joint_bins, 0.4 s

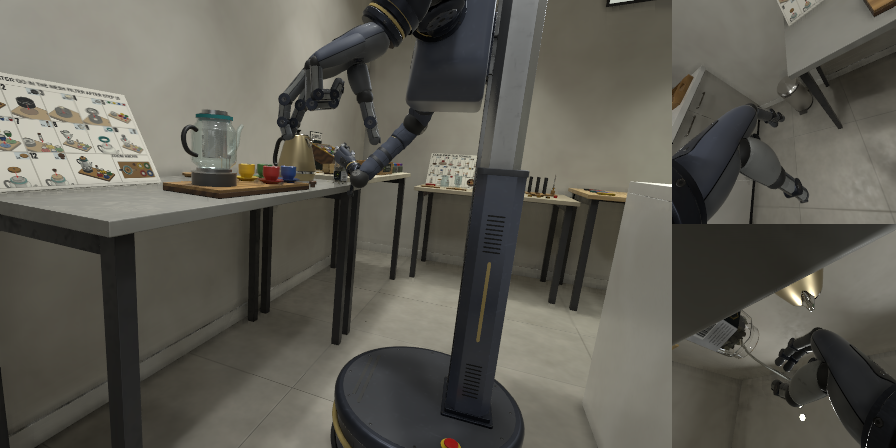R joints 30 54 -82 82 -60 -110 38, 457 -523 942, 1 -90 44, 95 14 28, 20, tips 15 30 124, 24 65 125, 6 64 125, -10 40 66, -21 39 59. L joints 63 146 -111 128 109 -12 -27, 144 539 957, 1 0 -100, -97 -26 0, 96, tips 15 12 123, 24 -106 124, 7 -106 126, -10 -40 66, -21 -39 60. Torso joints 744. Base. Camera -37 1022 931, 32 -93 -19, -94 -33 7

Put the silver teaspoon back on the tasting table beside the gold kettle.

126 128 131 128 126 129 127 25 128 132 128 128 123 128 128 123 128 128 128 128 128 128 128 128 128 128 128 128 128 128 255 128 128 128 128 128 128 128 128 128 128 128 128 128 128 128 128 128 128 128
